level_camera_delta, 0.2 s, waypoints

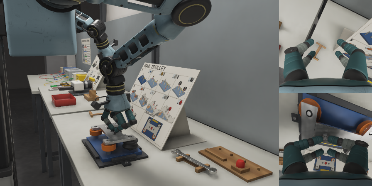R -68 286 788, 6 100 6, -67 0 74, 8, tips 19 -12 109, 19 12 109, -19 12 109, -19 -12 110. L -126 128 1228, 30 88 36, 77 0 -64, 56, tips 19 36 131, 19 -36 131, -19 -36 131, -19 36 131. Base. Camera 353, 0 19 98, 100 0 0

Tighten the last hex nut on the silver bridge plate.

R500500500500500500492t500505500i500495500m500495500r500505500 L500500500t500500500i500500500m500500500r500500500 B500500500
